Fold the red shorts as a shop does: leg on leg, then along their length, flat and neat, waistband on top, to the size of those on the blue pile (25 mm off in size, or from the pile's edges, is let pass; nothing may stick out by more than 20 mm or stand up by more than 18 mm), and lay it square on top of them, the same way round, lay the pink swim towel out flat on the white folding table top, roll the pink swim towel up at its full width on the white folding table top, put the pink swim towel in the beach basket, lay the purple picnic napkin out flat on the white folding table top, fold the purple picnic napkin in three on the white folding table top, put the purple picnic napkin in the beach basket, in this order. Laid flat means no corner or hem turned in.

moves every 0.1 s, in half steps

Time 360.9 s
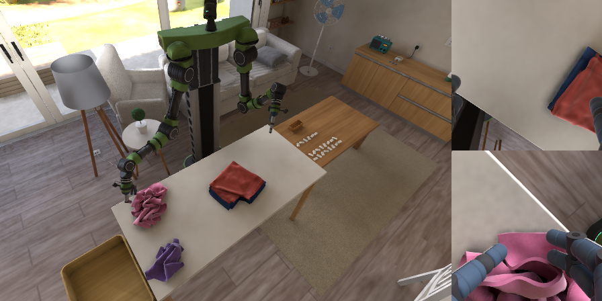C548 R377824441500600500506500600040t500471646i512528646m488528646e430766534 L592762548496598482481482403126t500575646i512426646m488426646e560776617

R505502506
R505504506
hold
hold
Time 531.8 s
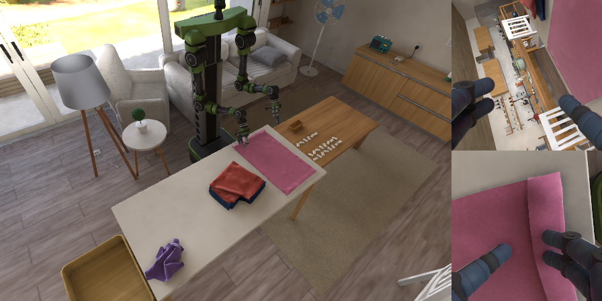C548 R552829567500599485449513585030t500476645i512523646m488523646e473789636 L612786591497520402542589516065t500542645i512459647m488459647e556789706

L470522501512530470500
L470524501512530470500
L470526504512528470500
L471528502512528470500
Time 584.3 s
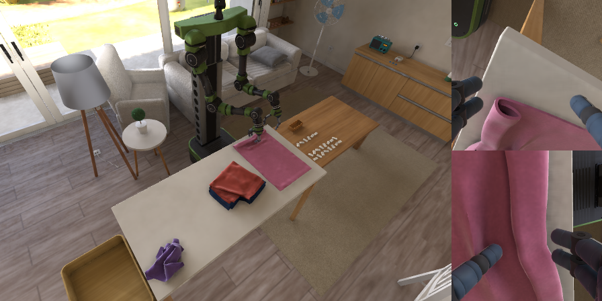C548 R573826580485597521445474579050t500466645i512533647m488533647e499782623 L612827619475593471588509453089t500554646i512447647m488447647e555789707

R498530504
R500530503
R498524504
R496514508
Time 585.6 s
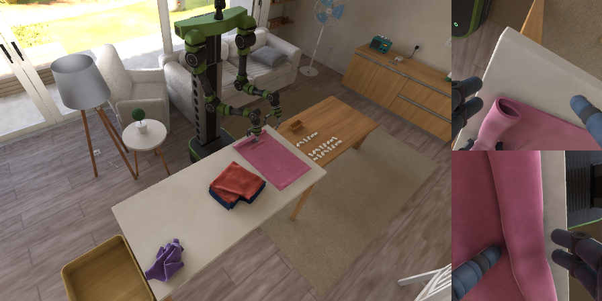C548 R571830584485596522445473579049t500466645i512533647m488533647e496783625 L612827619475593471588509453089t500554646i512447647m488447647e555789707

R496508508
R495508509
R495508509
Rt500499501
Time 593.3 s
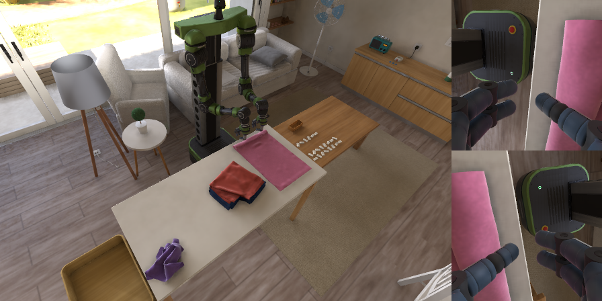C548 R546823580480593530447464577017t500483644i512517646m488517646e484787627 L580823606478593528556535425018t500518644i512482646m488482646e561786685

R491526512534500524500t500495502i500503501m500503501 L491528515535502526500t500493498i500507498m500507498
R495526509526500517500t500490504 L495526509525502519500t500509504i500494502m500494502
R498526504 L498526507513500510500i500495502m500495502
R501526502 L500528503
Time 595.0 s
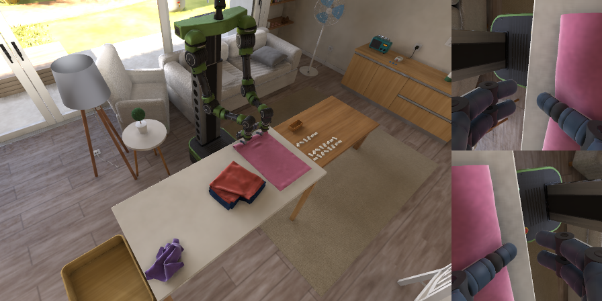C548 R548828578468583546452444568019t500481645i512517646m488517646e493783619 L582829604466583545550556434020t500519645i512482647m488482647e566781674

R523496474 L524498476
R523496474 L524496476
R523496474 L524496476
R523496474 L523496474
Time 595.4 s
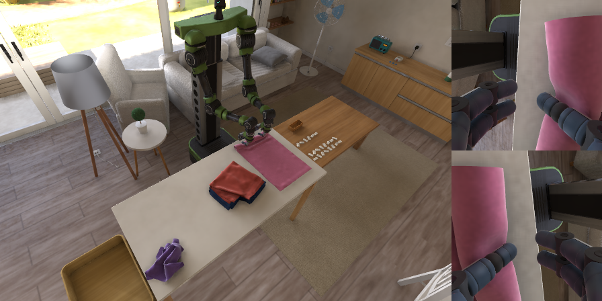C548 R551827574468583546452444568019t500481645i512517646m488517646e497781616 L585828600466583544550556434020t500519645i512482647m488482647e569779669

R523496474 L523498474
R524498476 L525496473
R524498476 L524498476
R518500484 L516498482
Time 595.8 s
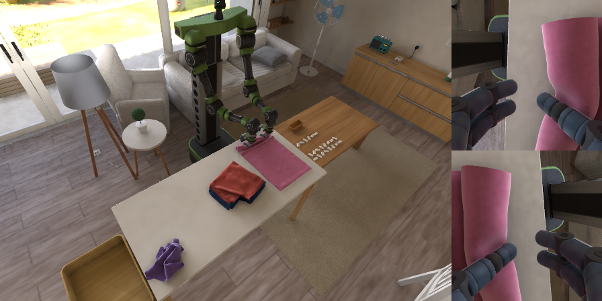C548 R555827570468583546452444568019t500481645i512517646m488517646e501779613 L589827596466583545550556434020t500519645i512482647m488482647e571776665

hold
R505502496 L505502496
hold
hold
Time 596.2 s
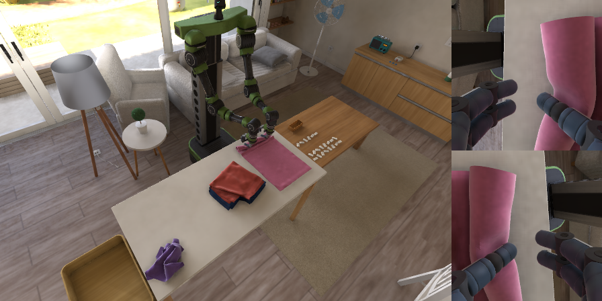C548 R556826569468583546452444568019t500481645i512517646m488517646e502778612 L590827595466583544550556434020t500519645i512482647m488482647e571776664

R503490500496500498500 L501490504496500498500
R502476503493500498500 L498476507493500495500
R499466506491500495500 L495464509492500493500
R499464506491500495500 L495462509492500493500
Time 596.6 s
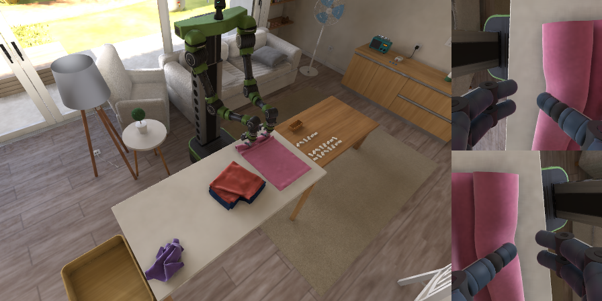C548 R556822569470585543451448570019t500481645i512517646m488517646e501779613 L589822595469585542552552432020t500519645i512482647m488482647e570777666

R498474504493500495500 L496474508495500497500
R501486502
hold
L503502500
hold
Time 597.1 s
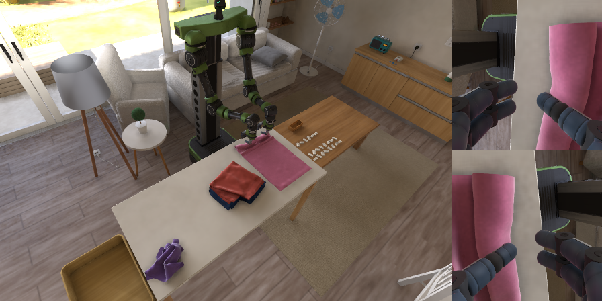C548 R555819569472587541450450571019t500481645i512517646m488517646e499780614 L589820596470587540552550431020t500519645i512482647m488482647e569778668

hold
R504502499488500491500t500491500i500510500m500509500 L504502499487500490500t500509500i500491500m500491500
R506502498475500484500t500483500i500518500m500518500 L505502496475500481500t500517500i500483500m500483500
R508500497463500476500t500481500i500519500m500519500 L505502496465500474500t500519500i500481500m500481500
R506500495461500473500 L506502495462500471500t500513500
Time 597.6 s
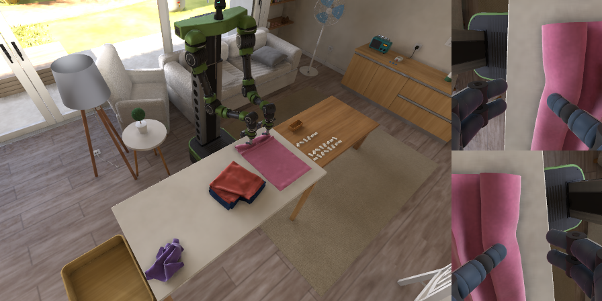C548 R556819569478592532447461576046t500467645i512531646m488531646e496782618 L589820595477592531556539426047t500533645i512469647m488469647e567781672

R508502494459500471500i500507500m500507500 L508504497461500470500
R506502495459500471500 L506504495461500470500
R506504495459500471500 L506504495459500471500
R506502495459500471500 L508504497459500471500
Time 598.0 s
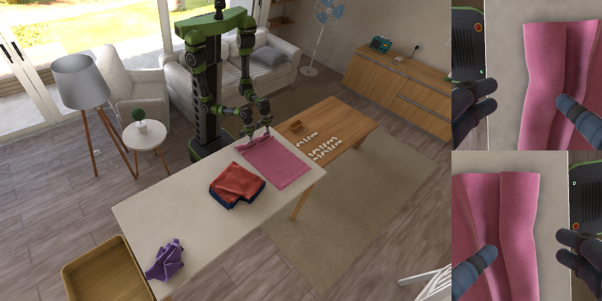C548 R557819567494599510443488582059t500461645i512538646m488538646e486786626 L590820594493599509560512421059t500539645i512462647m488462647e562785684

R506504495461500473500 L508504497459500471500
R509504495462500474500 L508504497462500471500
R508504497472500481500 L506502498473500478500
hold
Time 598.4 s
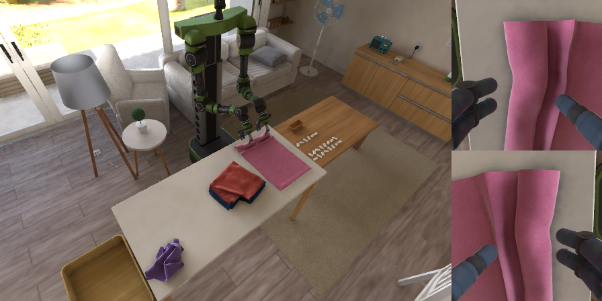C548 R558820566508599489443514581060t500461645i512538646m488538646e476788634 L591820593508599488560486421060t500539645i512462647m488462647e557788696

R504504499493500495500
hold
R503504500 L504504499
L504504499
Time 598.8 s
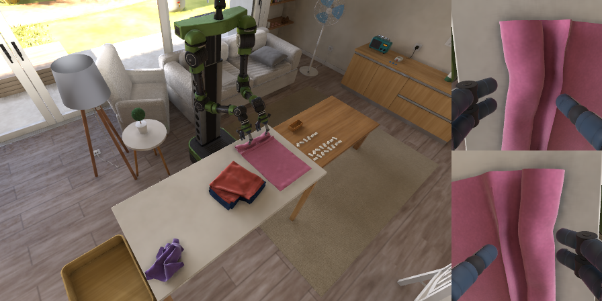C548 R558820566510598486444517581060t500461645i512538646m488538646e475788635 L591820593510598486560482422060t500539645i512462647m488462647e557788698

R504504499505500503500 L506506498505500503500
R503510498514500512500 L508512494514500512500
R505514496524500517500 L509514493522500518500
R505516496529500520500 L511518491527502522500
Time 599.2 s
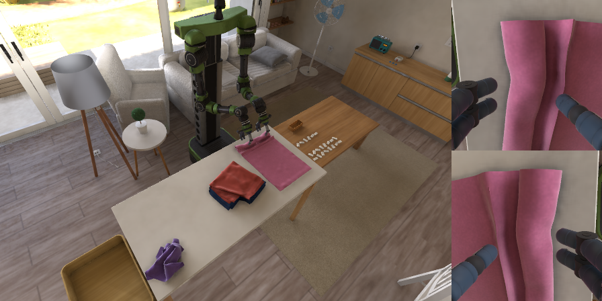C548 R558820566506599492443510582060t500461645i512538646m488538646e478788633 L592821592506599492560490421060t500539645i512462647m488462647e558788694

R506516498530500522500 L511516491529502523500
R506516498530500522500 L511516491530500522500
R506520498525500519500 L509520493526500520500
R503526498518500514500 L506526495518500514500
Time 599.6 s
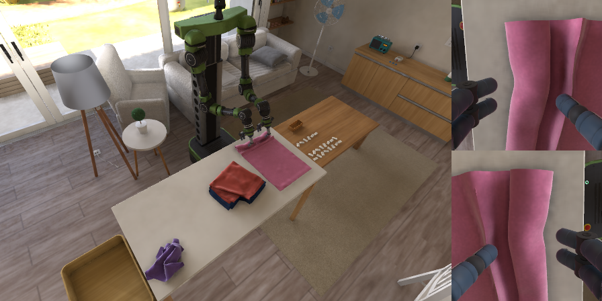C548 R558823566495600508443490582060t500461645i512538646m488538646e486786626 L593823591494600507560510421060t500539645i512462647m488462647e562785683

R503534500 L504532499
R503536500507500505500 L503536500505500503500
R504538502 L503538500502500503500
R504538499504500502500 L502538499502500503500
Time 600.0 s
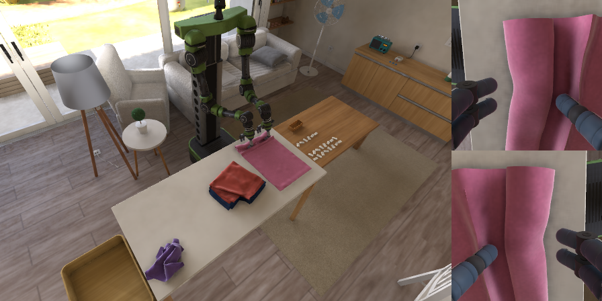C548 R558828566491599513444484581060t500461645i512538646m488538646e488786625 L593828591491599512560515421060t500539645i512462647m488462647e563784681

R503532500 L502534499502500503500
R503522500
L503512500
R503508500501500502500
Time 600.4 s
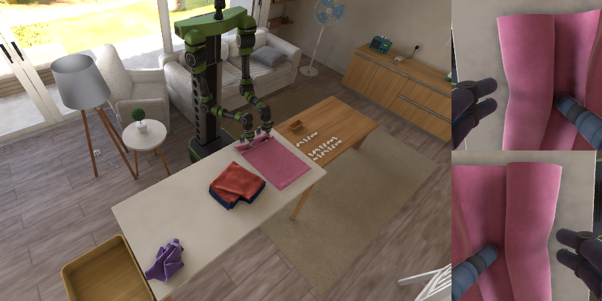C548 R558831566491599514444483581059t500461645i512538646m488538646e488785625 L593831591490599513559517421059t500539645i512462647m488462647e563784680

hold
hold
R499508506 L499508506
R495508509t500499501 L494508512t500502501
R493508513 L490508516
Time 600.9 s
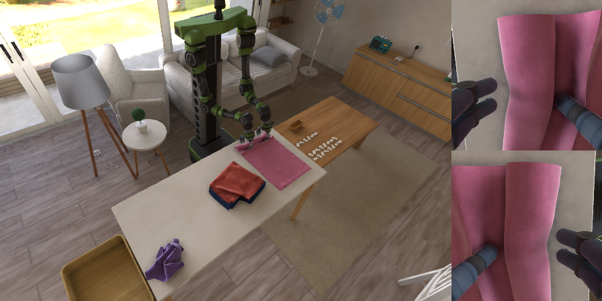C548 R558831566491599514444483581060t500461645i512538646m488538646e487786625 L592831591490599513559516421060t500539645i512462647m488462647e563784681

R490508516 L489508519
R490510516 L489510519
R490510516 L489510519t500499500
R490510516t500502500 L488510520t500498500
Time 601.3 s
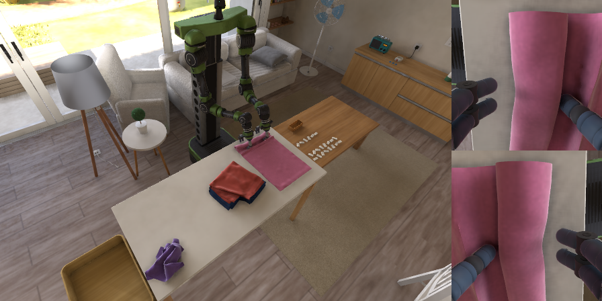C548 R556831568491599514443484581062t500459646i512538646m488538646e485786627 L590831594490599512559516421062t500541646i512462647m488462647e562785684

R488510517 L488510520
R490510516t500503500 L488510520t500497500
R490510516 L488510520
Rt500503500 Lt500497500
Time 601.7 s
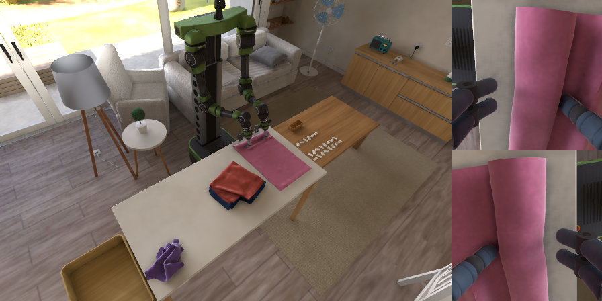C548 R555831570491599514443484581061t500460646i512538646m488538646e483787628 L589831596490599512559516421061t500540646i512462647m488462647e561786687

hold
hold
R501508504
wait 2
R496508508 L496508508
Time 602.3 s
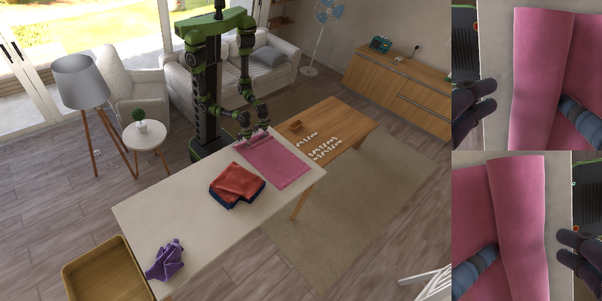C548 R554831571491599514444484581059t500461645i512538646m488538646e483787629 L588831597490599512559516421060t500539645i512462647m488462647e560786687

R493508511 L493508513
R491508512 L493508513
hold
hold
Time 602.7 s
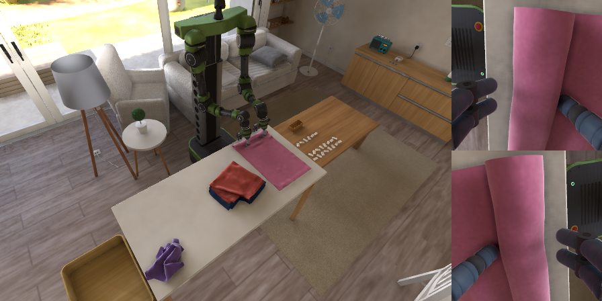C548 R553831573491599514443484581059t500461645i512538646m488538646e481787630 L586831598490599512559516421060t500539645i512462647m488462647e560787689

hold
hold
R503500500498500501500t500501500 L504500499500500500500t500499500
R505490496496500498500 L508492497498500497500
R508482494492500496500 L511482491493500495500
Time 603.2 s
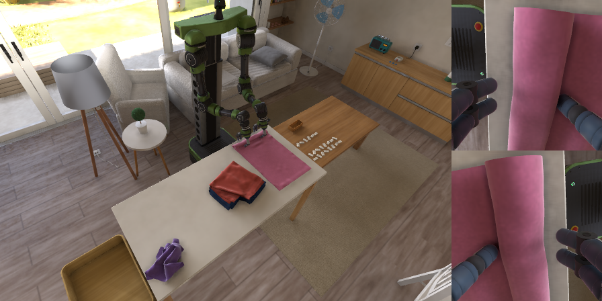C548 R553830573491599513443484581059t500462645i512538646m488538646e481787630 L586831598490599512560515421059t500538645i512462647m488462647e560787689

R509476493491500495500 L513476490492500493500
R506472498491500495500t500499500 L508472494491500495500t500501500
R501470502492500493500 L501470502491500495500
R497468505492500493500 L498468507492500493500
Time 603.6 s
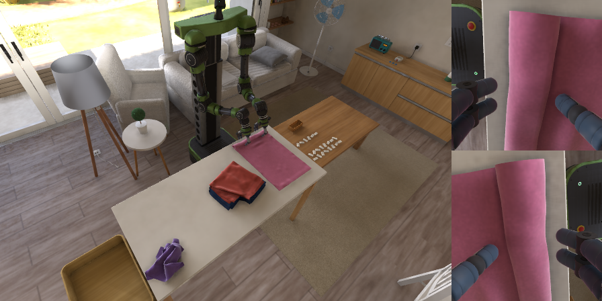C548 R554826572495600508443490582059t500462645i512538646m488538646e480788631 L588826597494600507560509421059t500538645i512462647m488462647e559787690

R496468508493500495500 L496468508493500495500
R499478506 L498478507
R501490502497500500500
R503500500
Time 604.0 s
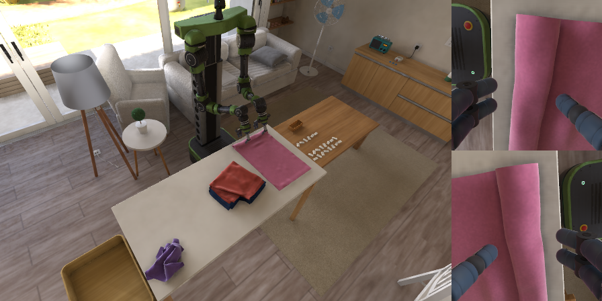C548 R553821573497600505443494582059t500461645i512538646m488538646e478788632 L587821598496600504560506420060t500539645i512462647m488462647e558787692

R503502500 L504502499500500500500
hold
hold
R495508509495500497500t500508500i500492500m500492500 L495508509493500495500t500492500i500508500m500508500
R488510520489500493500t500512500i500488500m500488500 L488510520488500491500t500488500i500512500m500512500
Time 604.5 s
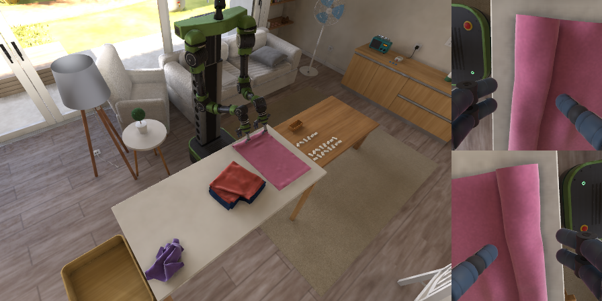C548 R553821573497600504443495582058t500462645i512537646m488537646e478788633 L587821598497600503560505420058t500538645i512463647m488463647e558787693

R481512528484500490500t500512500i500488500m500488500 L481512528484500490500t500488500i500512500m500512500
R481512528483500488500t500512500i500488500m500488500 L481514530484500490500t500488500i500512500m500512500
R488518520t500502500i500499500m500499500 L487520523488500491500t500497499i500503499m500503499
R494528512493500495500t500509497i500493498m500493498 L493530513t500486496i500511497m500511497
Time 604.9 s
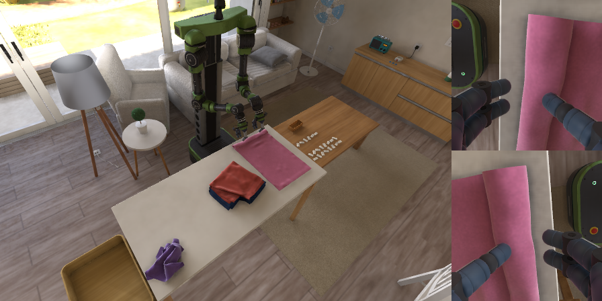C548 R549823577503600495443506582031t500476646i512524647m488524647e469789639 L583823602503600495560494420030t500524645i512476647m488476647e555789703

R499534506t500503500i500497500m500497500 L499534506t500495500i500505500m500505500
R501536502t500504500i500496500m500496500 L501536502t500497501i500503501m500503501
R503526500t500502501i500497501m500497501 L501528502t500502501i500499501m500499501
R503516500t500503499i500497499m500497499 Lt500488496i500510497m500509497
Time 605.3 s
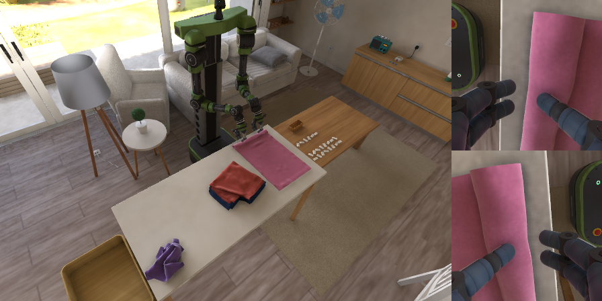C548 R549827577504600494443507582024t500479645i512521646m488521646e467789640 L583827603504600494560493421021t500519645i512481646m488481646e555789705

Rt500516494i500488496m500488496 Lt500500501i500501500m500501500
Rt500503499i500498499m500497499 Lt500493498i500506499m500506499
Rt500509497i500493498m500493498 L504504499t500506503i500497502m500497502
Rt500492504i500504503m500505503 Lt500504501
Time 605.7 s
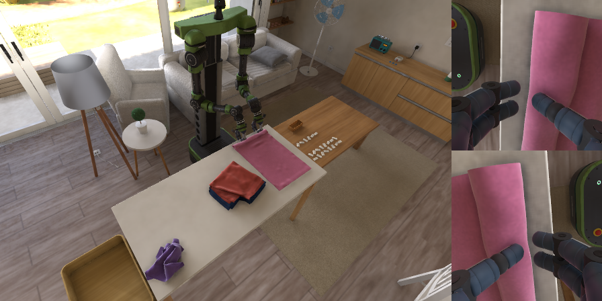C548 R549828577504600494443507582009t500488642i512514644m488514644e467789640 L583828603504600494560493421011t500514644i512485646m488485646e554789706

R506504498t500493503m500504502 L508502497i500497501
R509502493501500502500 L509502493501500502500
R514502489502500503500 L513502487502500503500t500501500
R516500485i500501500 L516502485504500502500
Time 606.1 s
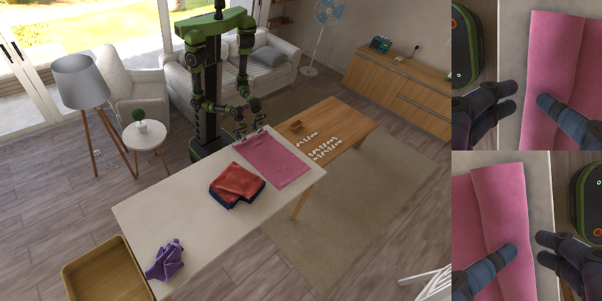C548 R550828577504600495443506582019t500481645i512517647m488517646e468789639 L583828602503600494560493421019t500519645i512482647m488482647e555789704

R518500484504500502500 L518500484504500502500
R518500484504500502500 L518500484504500502500
R518500484504500502500 L516500482
R518502484502500503500 L518502481502502503500
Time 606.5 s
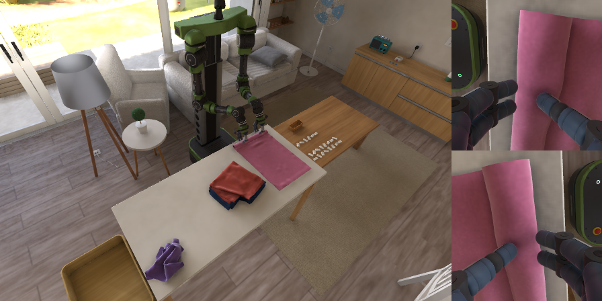C548 R552827574503600497443504582019t500481645i512518647m488518646e472789637 L586828600502600497561496421019t500519645i512482647m488482647e556788700

R516502482502500503500 L518502481502502503500
R518502481502500503500 L519504482
R518502481 L519504482502500503500
R519502482504500502500 L519502482
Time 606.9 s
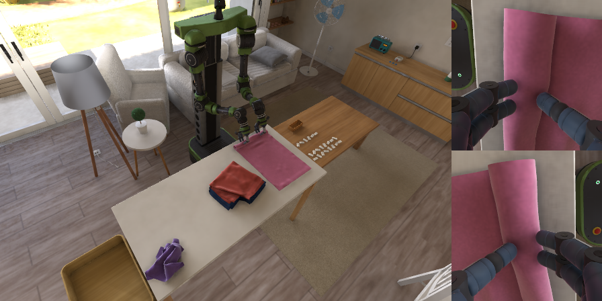C548 R554827571501600498443502582019t500481645i512518647m488518646e475788634 L588828597501600498560497420019t500519645i512482647m488482647e557788696

R519504482 L518502484504500502500
R519504482 L518502481
R516502485501500502500 L516502485
L511504491501500502500
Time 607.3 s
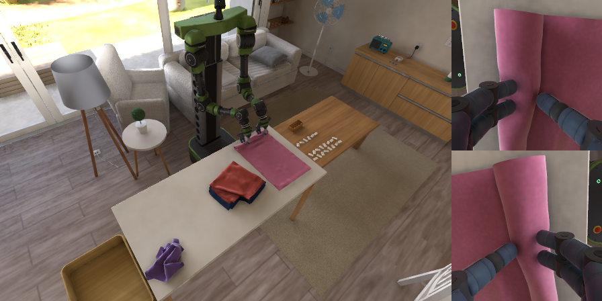C548 R557827568501600500443500582019t500481645i512518647m488518646e479788632 L590827594500600499560499420019t500519645i512482647m488482647e559787692

R506502495
L504504499
hold
hold
R506504495 L508504497
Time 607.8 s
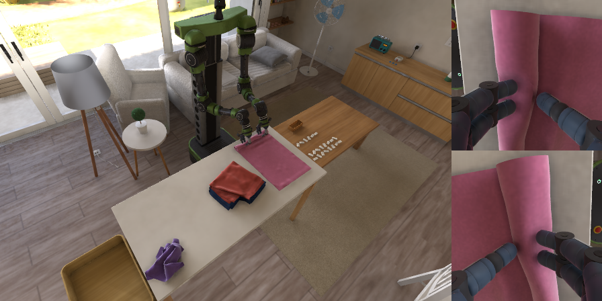C548 R557827567500600500443500582019t500481645i512518647m488518646e480788631 L591827593500600500560500420019t500519645i512482647m488482647e559787691

R511504491 L509504493
R514504486 L511504489
R514504486 L511506489
R514504486 L511504489m500499499
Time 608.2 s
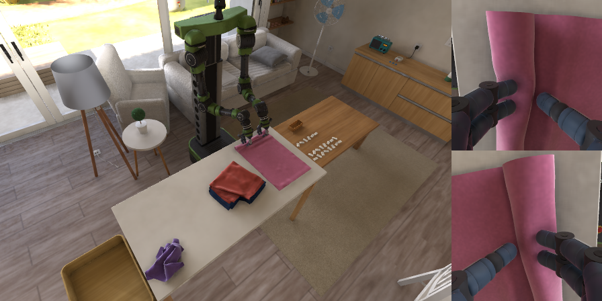C548 R559827566500600500443500582019t500481645i512518647m488518646e481787630 L592828592500600500560500420019t500519645i512482647m488482647e560787690

R514504486 L513504487
R516504482 L514504486
R518502481 L518506484
R518502481 L518504481m500500501
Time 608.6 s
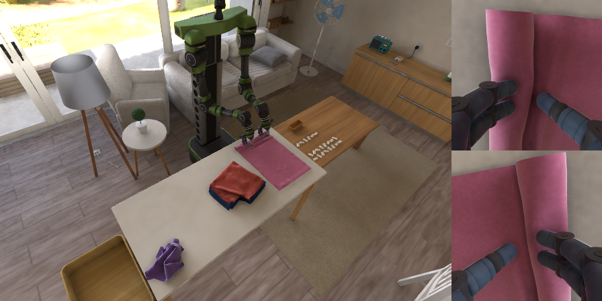C548 R561827563500600500443500582019t500481645i512518647m488518646e484787628 L594828589500600500560500420020t500519645i512482647m488482646e561786687

R519502482 L519504480
R519502482 L519504480
R519504480 L519504480
R519504480 L518504481
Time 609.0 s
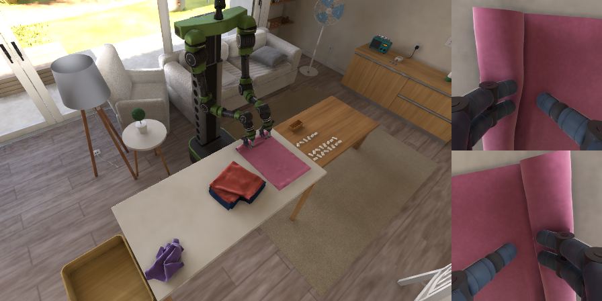C548 R563827560500600500443500582019t500481645i512518647m488518646e487786626 L596828586500600500560500420020t500519645i512482647m488482647e562785684

R518502481 L518502481
R513504487
L509504493
hold
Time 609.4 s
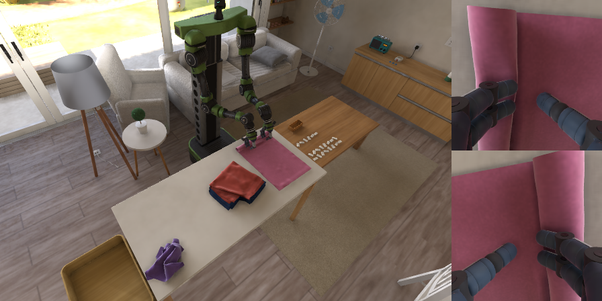C548 R565827558500600500443500582019t500481645i512518647m488518646e489785624 L598828584500600500560500420020t500519645i512482647m488482647e563784681

hold
hold
L501488502
L501472504
L501458504
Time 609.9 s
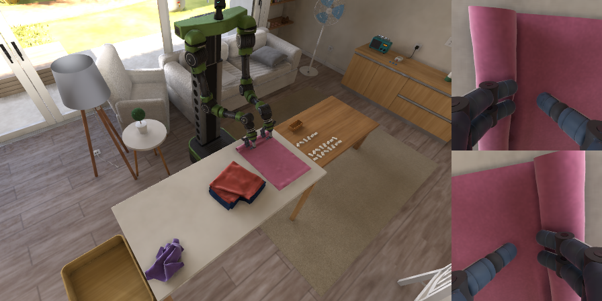C548 R565827558500600500443500582019t500481645i512518647m488518646e489785624 L598826584500600499560500420020t500519645i512482647m488482647e563784681

L499456506
L490468516
L480484529
L471496541
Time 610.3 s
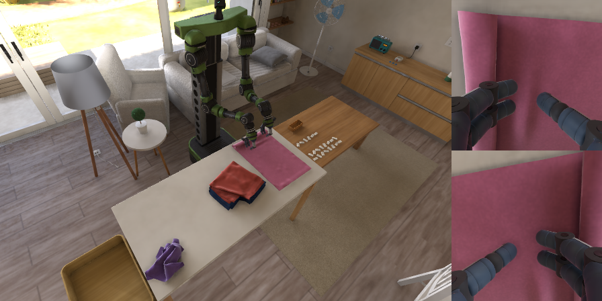C548 R565827558500600500443500582019t500481645i512518647m488518646e489785624 L596819586500600499560499420020t500519645i512482647m488482647e562785682

L469502542
L479504532
hold
hold
